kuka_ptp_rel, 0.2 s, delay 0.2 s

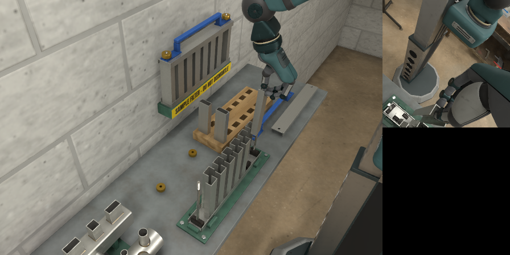R joints 78 18 108 75 -168, 119 -389 340, -7 -29 -96, -3 96 -29, 0, tips 14 34 125, 22 45 118, 5 46 116. Torso joints 803. Base. Camera 804 -157 844, -61 -43 -67, -58 82 0

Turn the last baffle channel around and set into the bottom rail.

PTP_REL {A1 0.42, A2 4.38, A3 1.43, A4 -5.70, A5 -0.41}
GRIP(0.2)
